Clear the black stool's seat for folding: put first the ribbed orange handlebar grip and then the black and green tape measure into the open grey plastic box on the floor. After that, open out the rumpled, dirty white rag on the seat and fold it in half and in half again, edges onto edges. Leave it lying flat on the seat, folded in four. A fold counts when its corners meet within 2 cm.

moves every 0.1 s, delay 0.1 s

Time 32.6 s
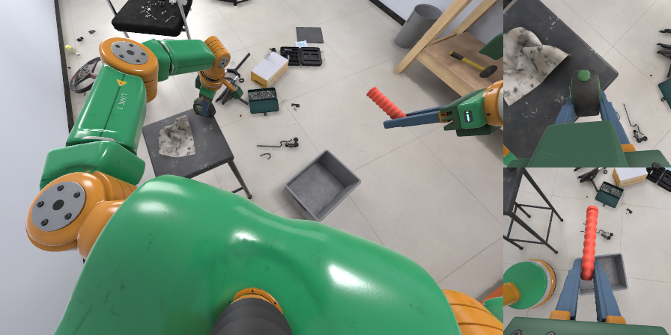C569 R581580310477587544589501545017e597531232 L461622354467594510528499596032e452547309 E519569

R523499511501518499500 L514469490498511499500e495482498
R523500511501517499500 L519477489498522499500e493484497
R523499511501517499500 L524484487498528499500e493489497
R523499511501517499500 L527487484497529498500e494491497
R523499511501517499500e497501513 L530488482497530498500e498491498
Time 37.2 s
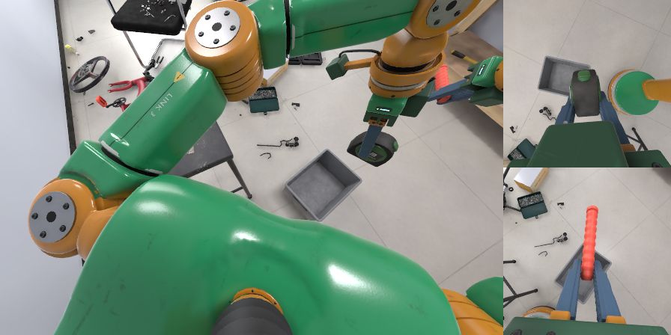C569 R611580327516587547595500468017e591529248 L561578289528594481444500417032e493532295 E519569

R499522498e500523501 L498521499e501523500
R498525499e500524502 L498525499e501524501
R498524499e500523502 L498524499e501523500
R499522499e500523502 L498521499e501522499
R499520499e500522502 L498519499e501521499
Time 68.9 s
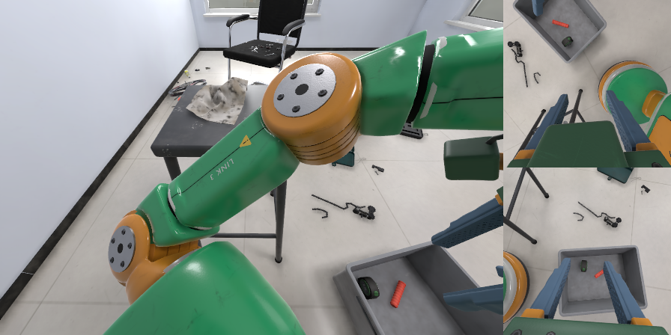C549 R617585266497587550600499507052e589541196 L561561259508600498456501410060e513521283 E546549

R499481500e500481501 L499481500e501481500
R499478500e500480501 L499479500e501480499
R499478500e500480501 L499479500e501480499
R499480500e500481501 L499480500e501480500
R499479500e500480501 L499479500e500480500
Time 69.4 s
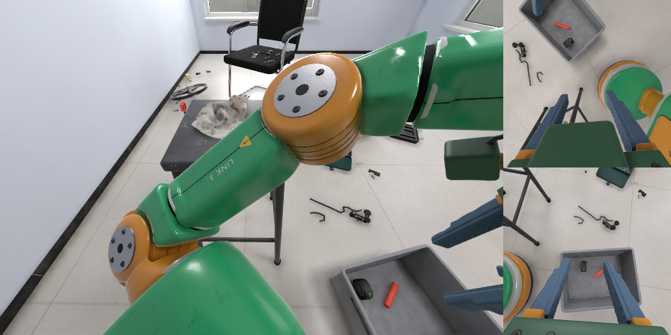C549 R617585266497587550600499507052e589541196 L561561259508600498456501410060e513521283 E546549

R499479500e500479501 L498479500e500480500
R499480500e500480501 L498481500e501481500
R499479500e500481501 L499480500e501481499
R499480500e500481501 L499480500e501480499
R499480500e500480501 L499480500e501480499
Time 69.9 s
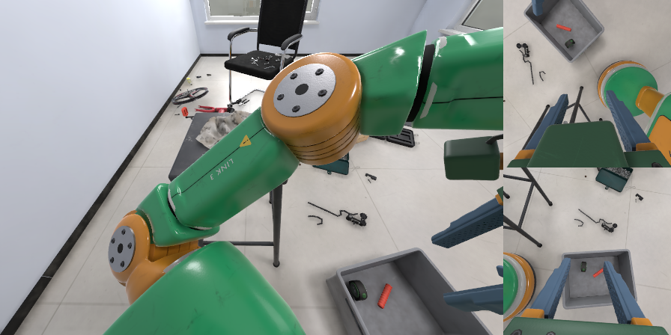C549 R617584266497587550600499507052e589541196 L561561259508600498456501410060e513521283 E546549

R499479500e500480501 L499479500e501480499
R499478500e500480501 L499479500e501480499
R499479499e500480501 L498480500e501480500
R499480499e500480500 L498480500e501481500
R499481500e500481501 L499481500e501481500
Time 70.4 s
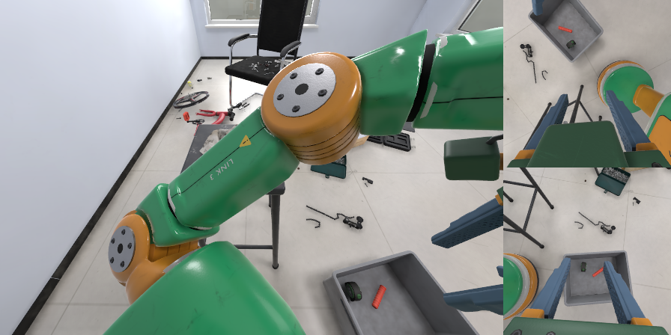C549 R617585266497587550600499507052e588541196 L560561259508600498456501410060e513521283 E546549

R499479500e500480501 L499480500e501480499
R498479500e500480501 L499479500e501480499
R498479500e500480501 L498479500e501480500
R499479500e500480501 L498480500e501480500
R499480500e500480501 L499481500e501480500
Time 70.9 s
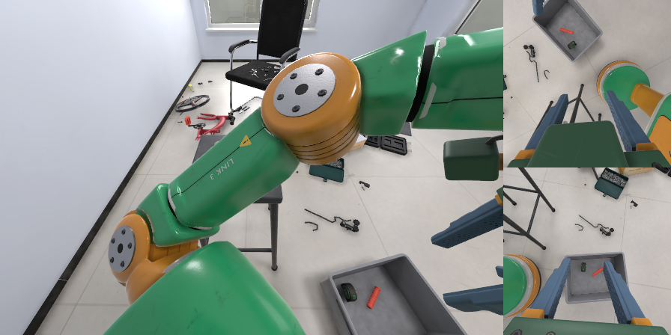C549 R617585266497587550600499507052e588541195 L560561259508600498456501410060e513521283 E546549

R499483500e500481501 L499484500e501481502
R499487500e501484500 L498487500e501484503
R499491500e500490500 L498491500e501490501
R499494500e500495501 L499494500e501495499
L499497500
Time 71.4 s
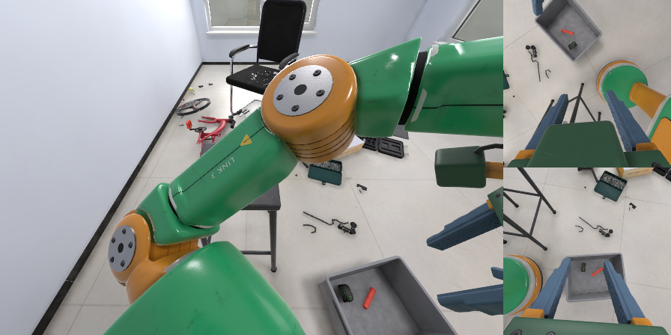C549 R617587266497587550600499507052e589541195 L561563259508600498456501410060e513521284 E546549

hold
hold
L498499500
R498495500e500496501 L498496500e500497499
R498488500e500489501 L498489500e501490499
R499481500e500483501 L498482500e501483499
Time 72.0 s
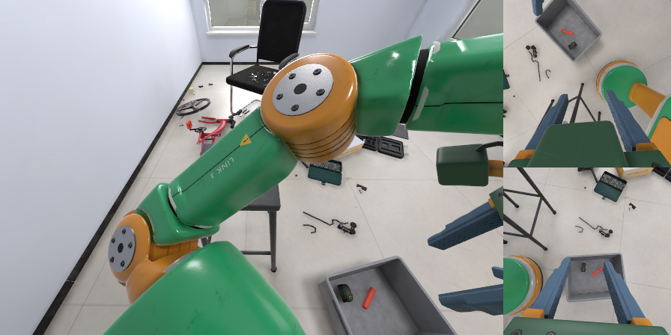C549 R617586266497587550600499507052e588541195 L560563259508600498456501410060e513521284 E546549

R499478499e500480501 L499478500e501480498
R499478499e500479501 L499479500e501480499
R498484500e500483501 L499484500e501483501
R498492500e500491500 L499492500
R499498500
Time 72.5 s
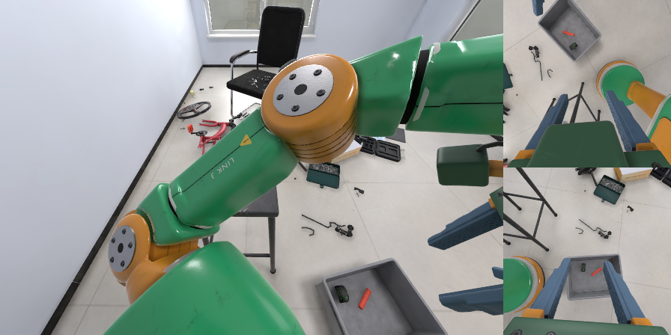C549 R617587266497587550600499507052e589541195 L561563259508600498456501410060e513521284 E546549

L498500500
hold
hold
R484501501507491496503 L487505515500489501497
R470504503514481492505 L477511530499477502493
R464505504516478490500 L472514535499473502500
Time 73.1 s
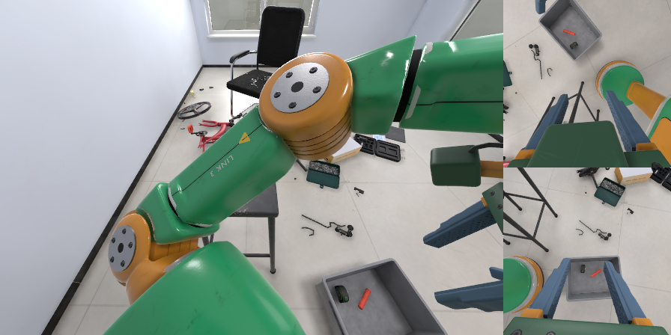C549 R615587266496585553599497512055e588542192 L559564262507600498462501408058e511521287 E546549

R463505504515477490500 L472514535499472502496
R463505503515477491500 L473513534499472503500e474502527
R462506503516477491505 L472514535499472503497e473503524
R461506504516477491500 L472514535500473503500e473505521
R460507505516477491500 L472514534500473503496e474506518
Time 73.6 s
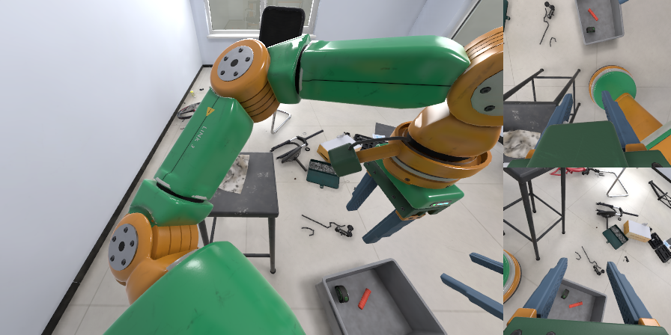C549 R596590268485568572583469546062e585549178 L545572281505600500513499401046e497522305 E546549

R457508506515480491500 L472513534499473503500
R454510508515484490500 L471514533499473503500
R450511511515486490500 L468515533500472503500
R448512512515487490500 L466515532500472503500
R447513514516487490500 L464516532500472502500
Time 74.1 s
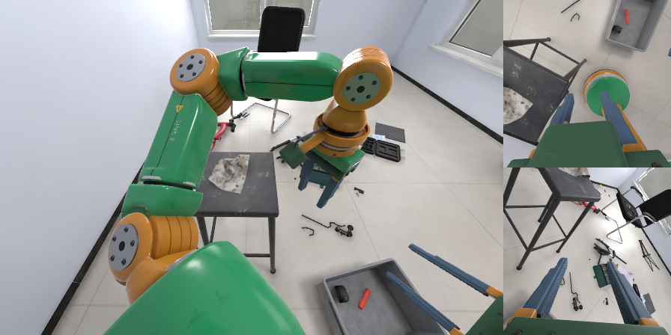C549 R573595272471550582557440557062e583554174 L530579299502600499559498420042e481527314 E546549

R447514514516487490500 L462517531500473502500
R446514514515487490500 L460518531501473502500e461514502
R445514514515487490500 L460518530501473501500
R445514513516487490500e500534529 L459518529501473501500
R445513513516487490500e494538529 L459518529501473502500
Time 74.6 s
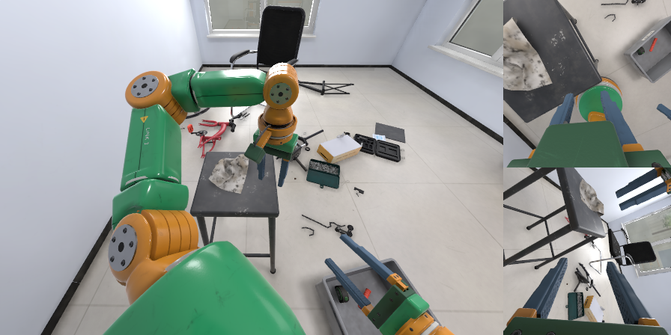C549 R545603280459531586530416545062e587565185 L511588316502600499591498459042e459536317 E546549

R446513512515487490500 L459518529501473502500
R449513511514488491500 L459518529501472502500
R469508506509493494500 L459518528501473502500
R489503500 L462516526501475502500
L476510516501484502500
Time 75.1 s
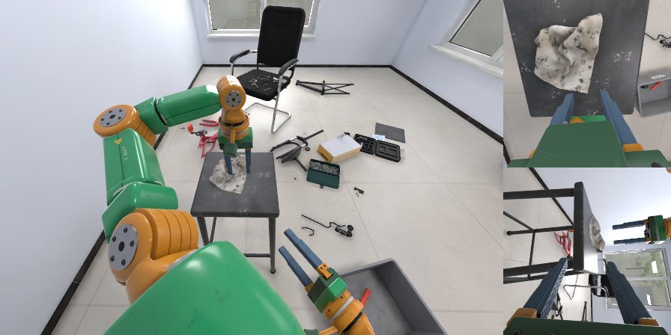C549 R521609286447517583509404526062e582583198 L490598332502600499600498509042e443547312 E546549

R500500499
L499500500
hold
hold
hold
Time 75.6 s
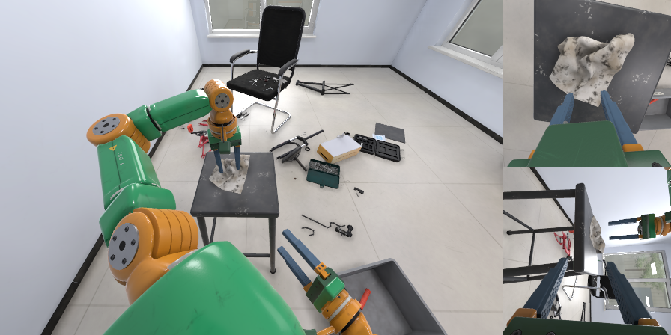C549 R520610286446517583508404526062e582582199 L484601336500600500597500523042e440549310 E546549

R500500498 L500499499
R501501498
L501499499
hold
L500499499
hold
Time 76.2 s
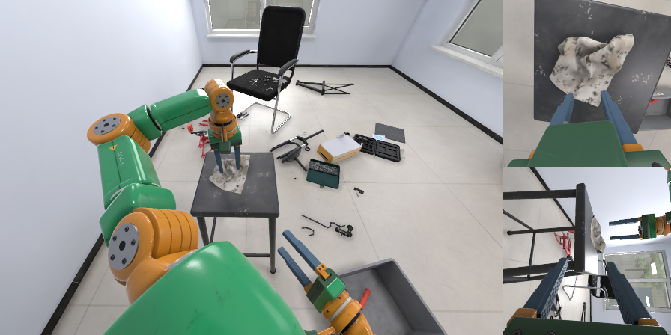C549 R520610286446517583508404526062e581583198 L484601336500600500597500523042e441549311 E546549

R498503502503499499500 L500505499
R495510507506499498500 L500514499
R493514511509500498503 L500520499
R491515512510499497500 L500522499
R493512509508499497500 L499522499
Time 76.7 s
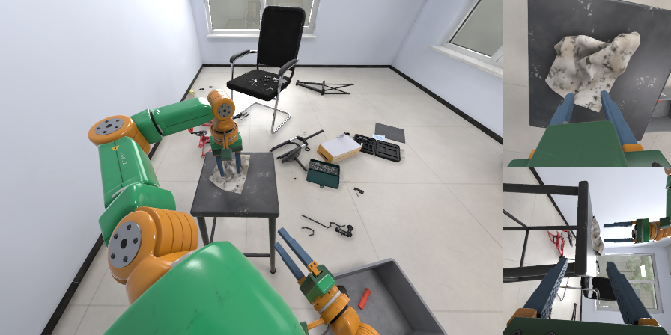C549 R518614290446510583506401516062e579586202 L484607336500600500597500523042e440550310 E546549

R497506503 L500521499
L500517499
L500508499
hold
L500499499501500500497
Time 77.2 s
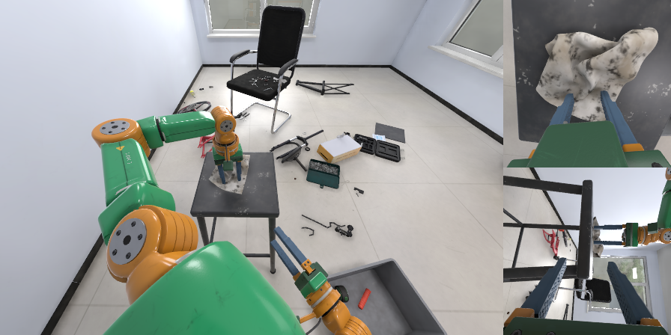C549 R517617292446507584504401511065e577588207 L484616336500600499597500523042e440552310 E546549

hold
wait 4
L500500499
L500501499
hold
L500500498
